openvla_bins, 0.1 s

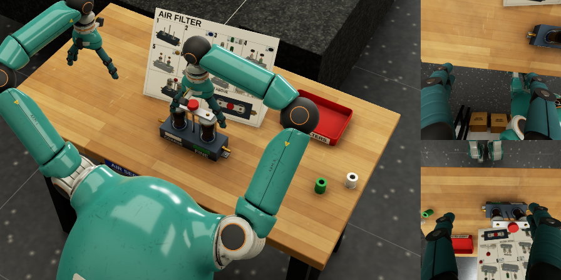R -33 -70 1662, 0 64 77, -90 -34 28, 126, tips 0 -75 146, 12 74 147, -12 74 147. L -347 -217 1782, 0 64 77, 90 34 -28, 126, tips 0 75 145, 12 -74 147, -12 -74 147. Base. Camera 2337, 0 -64 -77

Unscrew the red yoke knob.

128 128 128 128 128 128 255 128 128 128 128 128 128 128 128 128 128 128 128 128 128 128 255 128 128 128 128 128 128 128 128 128 135 139 126
